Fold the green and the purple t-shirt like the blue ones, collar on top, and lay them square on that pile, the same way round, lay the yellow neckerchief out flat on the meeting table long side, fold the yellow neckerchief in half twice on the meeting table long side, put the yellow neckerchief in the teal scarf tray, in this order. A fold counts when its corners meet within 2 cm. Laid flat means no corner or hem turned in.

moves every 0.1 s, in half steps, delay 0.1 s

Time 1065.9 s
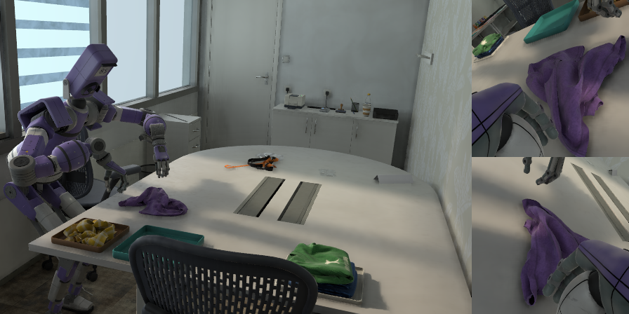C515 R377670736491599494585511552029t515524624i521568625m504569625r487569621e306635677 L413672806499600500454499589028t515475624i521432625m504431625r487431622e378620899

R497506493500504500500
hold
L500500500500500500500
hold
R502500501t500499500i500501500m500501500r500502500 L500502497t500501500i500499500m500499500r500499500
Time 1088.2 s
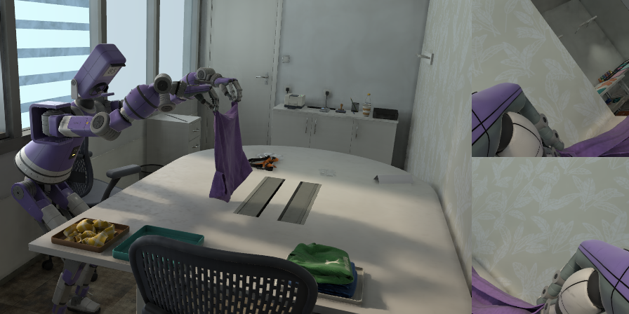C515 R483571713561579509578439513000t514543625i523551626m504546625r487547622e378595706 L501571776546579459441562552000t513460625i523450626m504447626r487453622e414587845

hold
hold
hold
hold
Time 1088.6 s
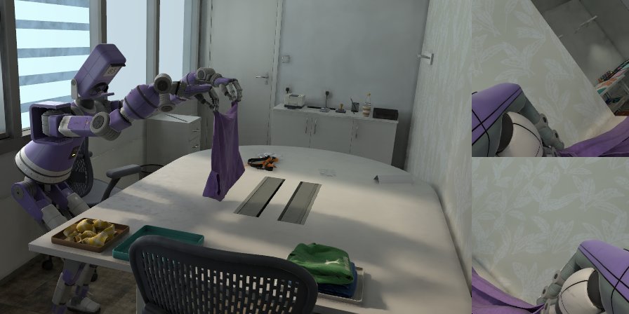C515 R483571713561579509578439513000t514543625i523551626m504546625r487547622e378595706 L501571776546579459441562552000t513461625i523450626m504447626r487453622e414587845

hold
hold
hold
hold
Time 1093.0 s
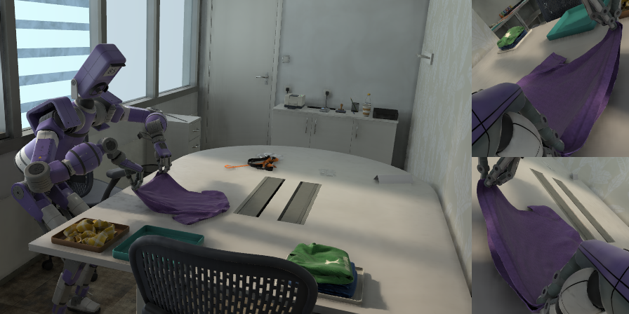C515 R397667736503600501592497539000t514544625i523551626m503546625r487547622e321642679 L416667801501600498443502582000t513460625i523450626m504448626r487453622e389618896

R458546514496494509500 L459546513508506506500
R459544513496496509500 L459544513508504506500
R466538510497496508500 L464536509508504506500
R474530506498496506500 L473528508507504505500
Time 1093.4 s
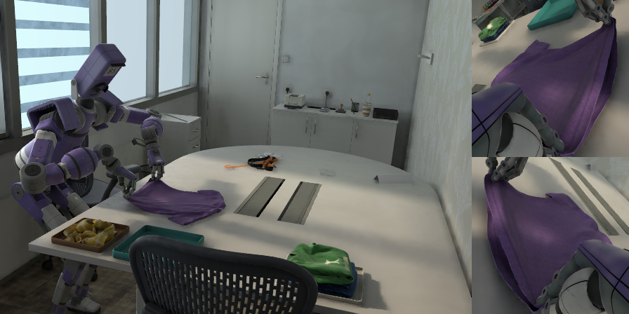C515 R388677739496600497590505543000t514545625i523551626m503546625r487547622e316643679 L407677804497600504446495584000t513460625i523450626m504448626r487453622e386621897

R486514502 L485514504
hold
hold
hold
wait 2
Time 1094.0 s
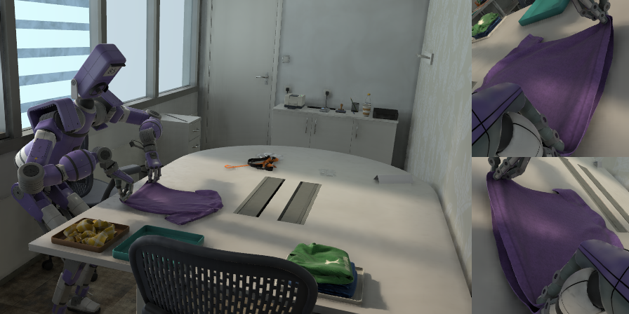C515 R385680740494600497590507544000t514545625i523551626m503546625r487547622e314643679 L404680805496600506447493584000t513460625i523450626m504448626r487453622e386623897

R499504502500496500500 L499504502500502500500
R499508502499490502500 L498510503500506500500
R494512501499484502500 L497516505500510500500
R494514501500480500500 L495520507500512500500
R493516500499480502500 L495520507500512500500
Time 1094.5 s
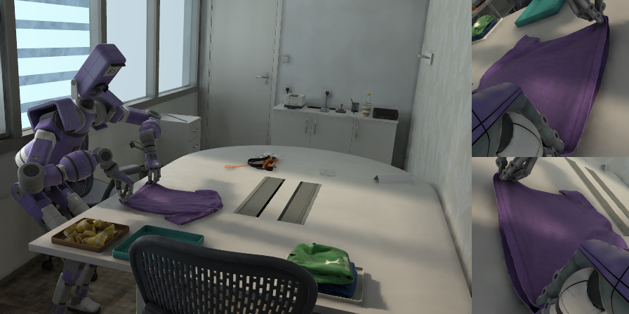C515 R385681740494600496586508550000t514545625i523551626m503546625r487547622e313643679 L403681805496600506451493587000t513460625i523450626m504448626r487453622e385623898

R494516501499480502500 L494520505500510500500
R496514499500484500500 L494516505500508500500
R496510499500488500500 L497512505500508500500
R497504500 L498506503
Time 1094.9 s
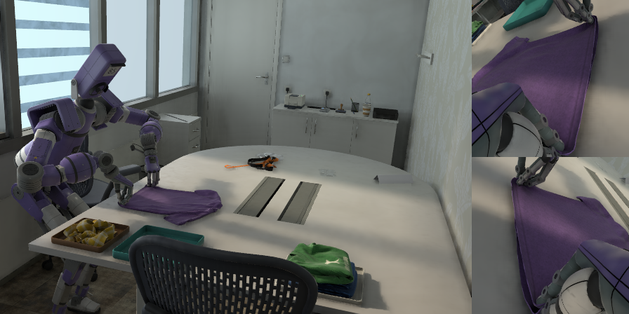C515 R384684740494600495579508561000t513545625i523551626m503546625r487547622e313642678 L402685806497600506457493590000t513460625i523450626m504448626r487453622e384623899

hold
hold
R500500500
R500500500500498500500 Lt505469486
R500500500500496500500 L502500501500502500500t504480491i497510495m500503496r500495500
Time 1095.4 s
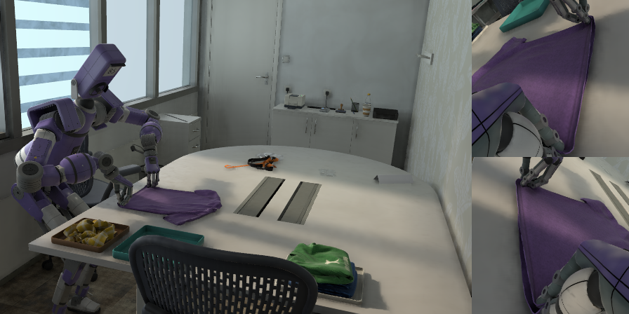C515 R383685740494600494576508564000t513545625i523551626m503546625r487547622e313642678 L402686807497600506459493591000t513460625i523450626m504448626r487453622e383623899

R500502500500494500500 L500500503t503500498i499493500m500491499r500489500
R500502500500490500500 L499500504500504500500t502515500i499484501m500483500r499479500
R498502499500486500500 L498498506500506500500t503519500i500482499m500484500r500484500
R498502499500484500500 L500498507500506500500t501516501i500485499r501490500
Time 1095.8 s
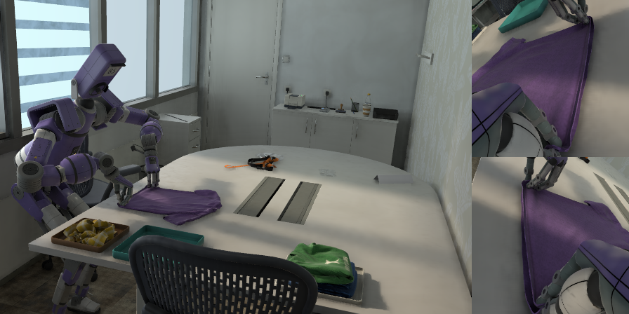C515 R383685740494600494573508568000t513545625i523551626m503546625r487547622e313642678 L402686808497600507461493592007t515463624i521442626m504438625r487441622e383622900

R500502500500486500500 L498498506500506500500t500506500i500494499m500497500r501495500
R500502500499488502500 L499500504500504500500i500499500
R499500502499492502500 L500500503500504500500
R499500502500496500500
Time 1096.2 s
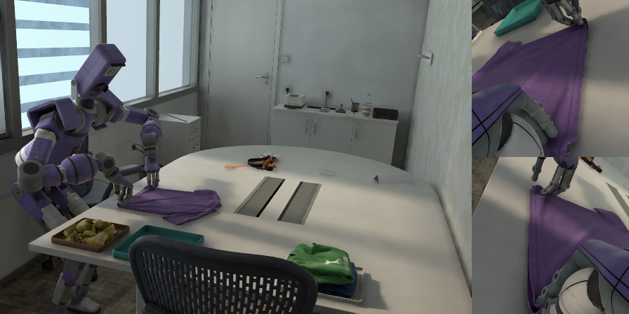C515 R383686740494600493565509575000t513545625i523551626m503546625r487547622e314641678 L402686809497600507465493593033t515477624i521429625m504429625r488429622e382621901

hold
hold
hold
R500500500500496500500 L500476500t500498500m500501500r500504500
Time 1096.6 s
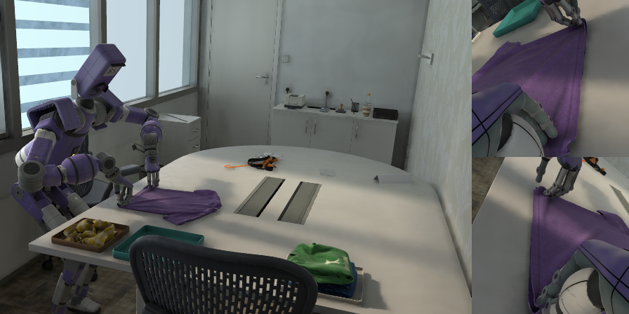C515 R383686740495600493564509576000t513545625i523551626m503546625r487547622e314641678 L402686809497600507466493594033t515477624i521429625m504429625r488429622e382621901

R500500500500490500500 L502452501t501489498i500505499m500503499r500506500
R500500500500486500500 L504440501t500497500i500501500m500501500r500503500
R500498500500484500500 L508438496t500491498i500505499m500503499r500503500
R500498500500488500500 L516448484498500499500t499504501i500499500m500500501r500497500e517486490
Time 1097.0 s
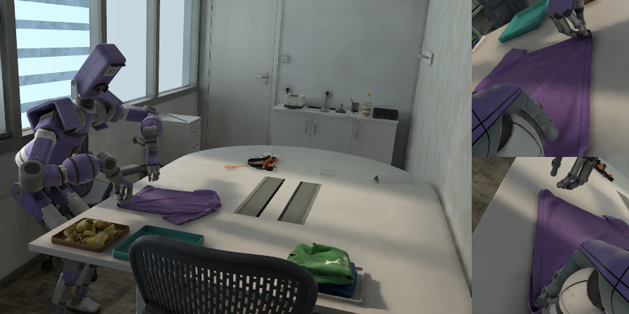C515 R383686740495600493558509581000t513545625i523551626m503547625r487547622e315641678 L402676809498600507466493594025t516471624i521432625m504431625r488434622e382618902

R500500500 L524462470i500499501e532496476
R500502500502498501500 L532472451497500500500m500499500e547506462
R500500500500496500500 L539476434496500499500
R500500500500496500500 L544480424
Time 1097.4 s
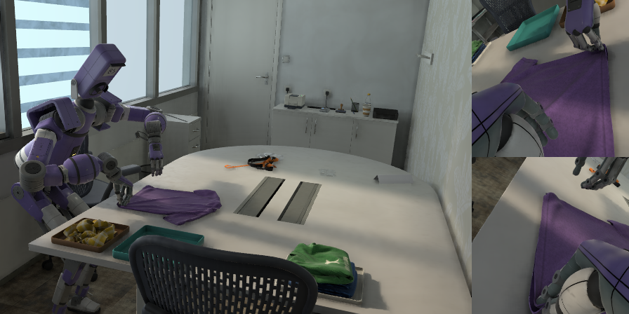C515 R383686740495600493554509584000t513545625i523551626m503547625r487547622e316641678 L408668801498600505466495594028t515474624i521431626m504431625r488431622e388617897

R500502500500496500500 L547482416497500498500
L549486410495500497500
R500500500500496500500 L549488410
L547488413497500498500
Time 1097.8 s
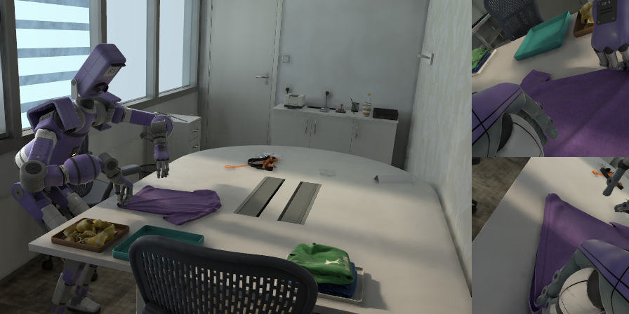C515 R383686740496600492551509585000t513545625i523551626m503547625r487547622e316641678 L419664782499600502466497594028t515475624i521431626m504431625r488431622e402621880

R500500500500498500500 L543490415494500498500e536500425
R500500500500498500500 L538494419
R500500500500498500500 L533498423497500498500
R500500500500498500500 L532502424495500497500
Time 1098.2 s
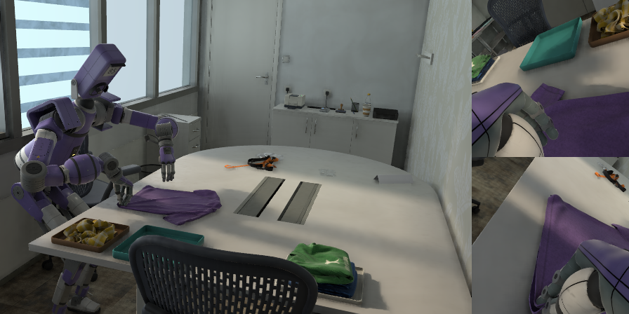C515 R383686740496600492550509586000t513545625i523551626m503547625r487547622e316641678 L427662763499600500466500594028t515475624i521431626m504431625r488431622e410622862

R500500500500498500500 L532506424
R500500500500498500500 L532506424497498498500
L530508426495500497500
L530512423495500497500
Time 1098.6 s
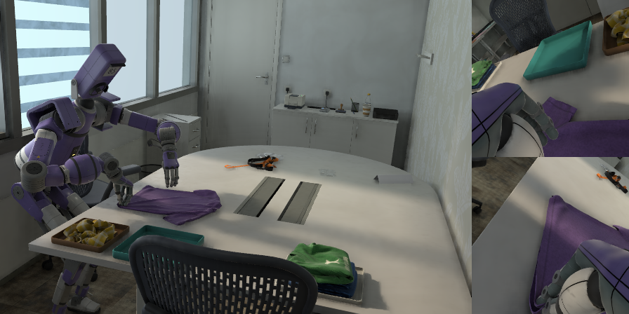C515 R383686740496600492548509587000t513545625i523551626m503547625r487547622e317641678 L434663746500600498466502594028t515475624i521431626m504431625r488431622e413623846

R500498500500498500500 L529516425495500497500
L527518424
L527520424495500497500e489500421
R500500500500498500500 L525522422495498497500e485498421
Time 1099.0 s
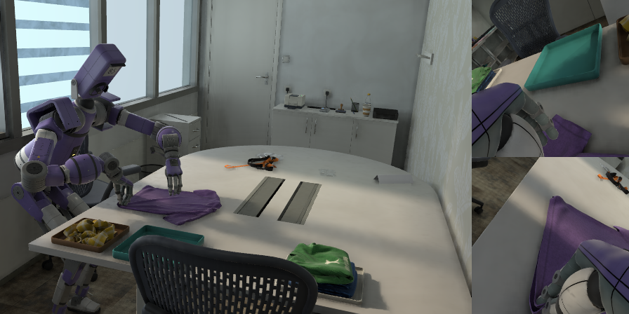C515 R383685740496600492548509587000t513545625i523551626m503547625r487547622e317641678 L440667729501600495466505594028t515475624i521431626m504431625r488431622e412624829

L524524424495498497500
L521522436
L514516456497500498500e480494445
L509510477e490492473
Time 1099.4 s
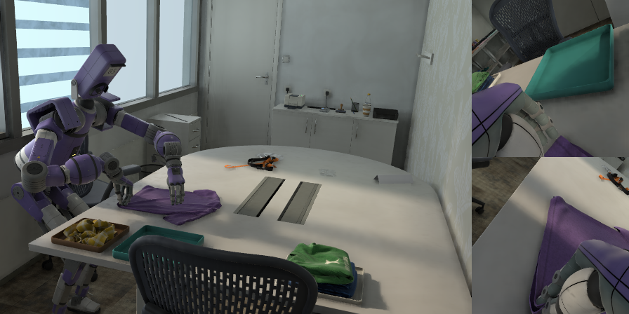C515 R383685740496600492547509588000t513545625i523551626m503547625r487547622e317641678 L444671714502600493466507594028t515475624i521431626m504431625r488431622e408624811

hold
hold
hold
R498500499
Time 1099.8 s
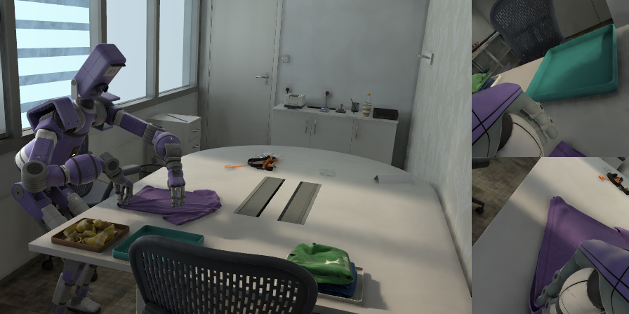C515 R383686740496600492547509588000t513545625i523551626m503547625r487547622e317641678 L445672712503600492466509594028t515475624i521431626m504431625r488431622e406623807

R494500501 B502500500
R488500504 B505500500
R482500504 B509500500
R479500505 B511500500
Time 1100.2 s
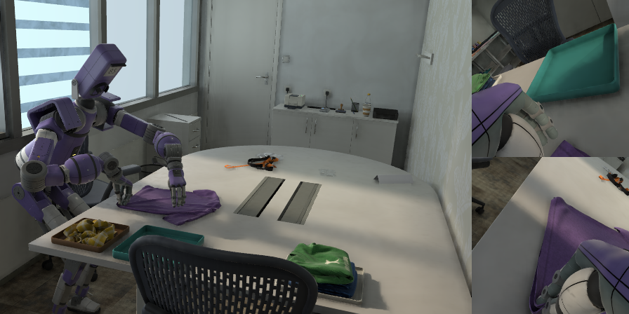C515 R382685740496600492547509588000t513545625i523551626m503547625r487547622e317641677 L446672712503600492466509594028t515475624i521431626m504431625r488431622e407623807

R481502506 B511500500
R482500504 B510500500
R488500504 B507500500
R494500501
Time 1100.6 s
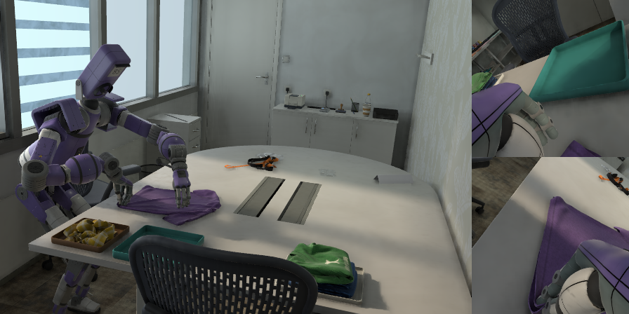C515 R383685740496600492547509588000t513545625i523551626m503547625r487547622e319639675 L451672711503600492466509594028t515475624i521431626m504431625r488431622e412623806

hold
hold
hold
hold
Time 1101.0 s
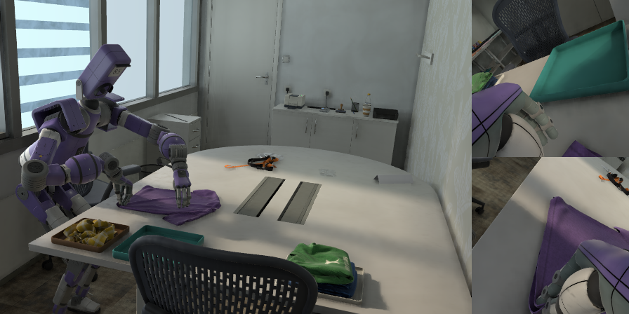C515 R383685740496600492547509588000t513545625i523551626m503547625r487547622e319639675 L451672711503600492466509594028t515475624i521431626m504431625r488431622e413623805

L500508493t500503500i500498499m500498500r500498500
L499516484502502501500
L496526478503504502500i500498500e482494460
L499534477503506500500e476496454
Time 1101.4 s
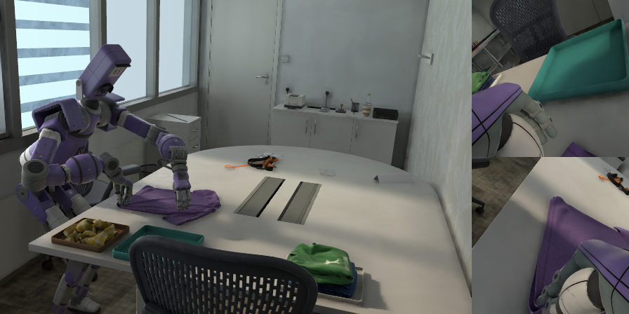C515 R383685740496600492547509588000t513545625i523551626m503547625r487547622e319639675 L451674709502600492466508594032t515477624i521430625m504430625r488429622e411623803

L501534481503506500500
L499536484503504500500
L499538492503502500500
L501538498
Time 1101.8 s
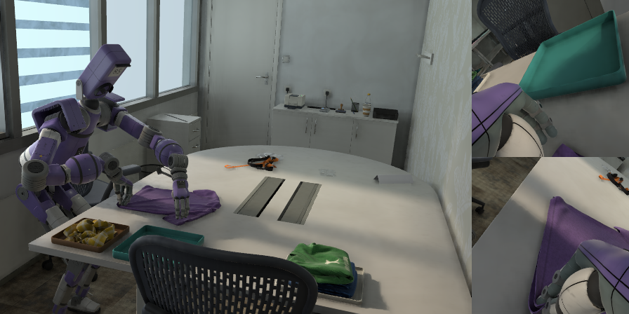C515 R383685740496600492547509588000t513545625i523551626m503547625r487547622e319639675 L451681705502600495470506595033t514477624i521429625m504429625r488429622e405623792

L502532501500500500500
L500526500
L498514499
hold
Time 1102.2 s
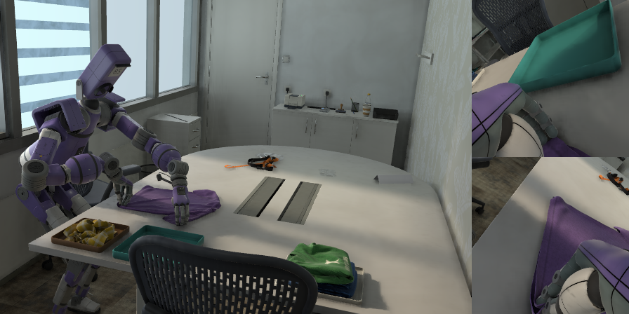C515 R383685740496600492547509588000t513545625i523551626m503547625r487547622e319639675 L451688705501600495471505595033t514477624i521429625m504429625r488429622e399624786

Lt501500500
hold
Lt502500500
L500504500t501498500i500503500m500502500r500504500
Lt501496500i500505500m500504500r500506500
Li500505500m500504500r500506500
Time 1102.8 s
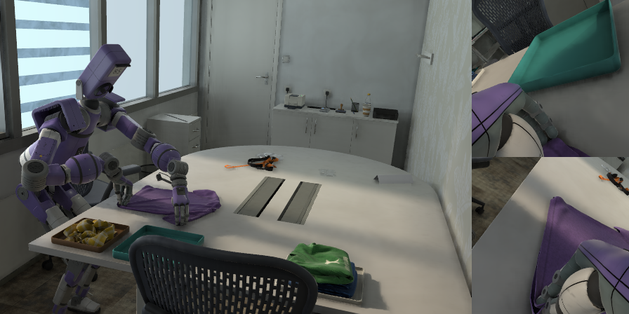C515 R383685740496600492547509588000t513545625i523551626m503547625r487547622e319639675 L451688705502600495470505595031t514476624i521431625m504430625r488431622e398624785

Lt501497500i500505500m500504500r500506500
Lt500497500i500505500m500504500r500506500
Li500505500m500504500r500506500
Lt500497500i500505500m500505500r500506500
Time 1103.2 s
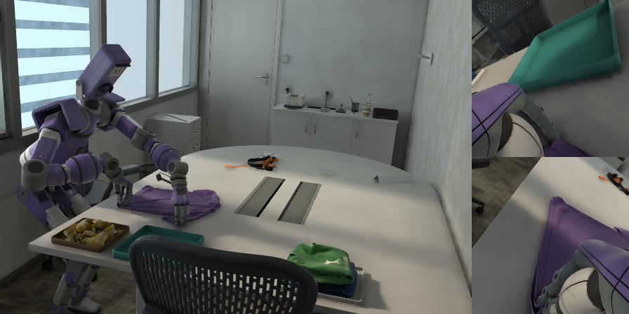C515 R383685740496600492547509588000t513545625i523551626m503547625r487547622e319639675 L451688705502600495470505595022t515473624i521437626m504435625r488438622e398624785

Lt500497501i500505500r500506500
Lt500497501i500506500m500505501r500506500
Lt500496500i500506500m500505500r500506499
Lt500494500i500506500m500505500r500506499
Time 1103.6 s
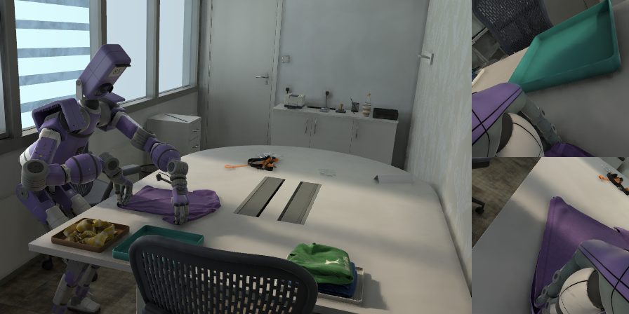C515 R383685740496600492547509588000t513545625i523551626m503547625r487547622e319639675 L451688705502600495470505595012t515469625i521444626m504441626r488447622e398624785

Lt501494500i500506500m500506500r500505500
Lt501495500i500507499m500505500
Lt500494500m500506500r500502500
Lt500494500m500506500
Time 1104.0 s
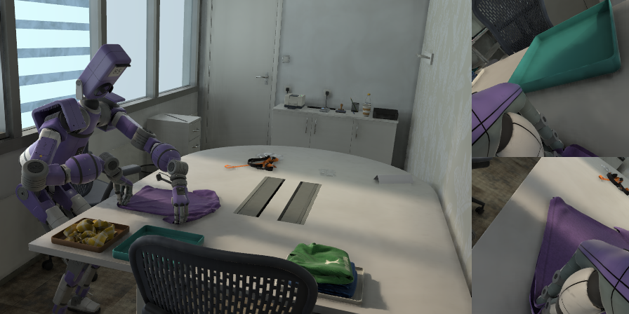C515 R383685740496600492547509588000t513545625i523551626m503547625r487547622e319639675 L451688705502600495470505595000t515464625i521450625m504448626r488452622e398624785

Lt501493498i499504499m500502499
R500500500 L503500502t502482494i498512496m501505497
R499498502 L504494505t504472488i497518492m501508495
R499496502 L505484511t504469486i498519491m501509495
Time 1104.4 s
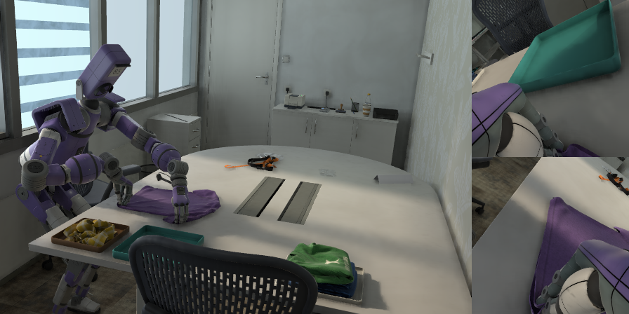C515 R383685740496600492547509588000t513545625i523551626m503547625r487547622e319639675 L451688705501600495471505595000t514462625i521450626m504451625r488453622e399624785

R499494504 L504476515498500499500
R498494506 L503470517497500500500i497518491
R499494504 L504470518
R500496503 L504474515i498519491
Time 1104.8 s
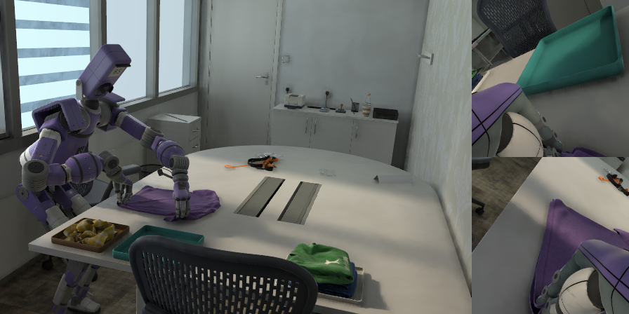C515 R382684741496600492547509588000t513545625i523551626m503547625r487547622e319639675 L452683708502600494470506595000t514461625i521450625m503452625r488453622e406625795

R500496503 L504480512498500499500
R500498503500498500500 L503488507
hold
hold
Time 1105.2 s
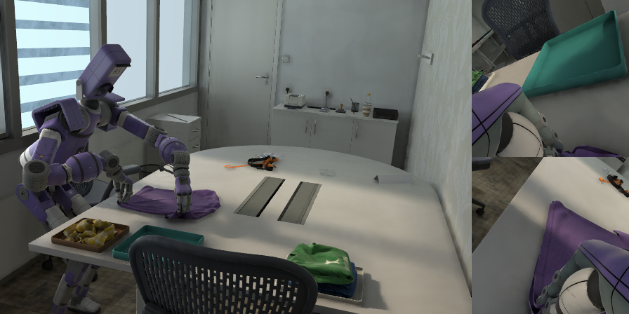C515 R383683742496600492546509588000t513545625i523551626m503547625r487547622e320639675 L453679710502600494470507595000t514461625i521450625m504452625r488453622e410624801

hold
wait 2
R499496504 L501492508e511488515
R500492510 L503482520499502502500e520484531
R501490516 L509474533497502500500
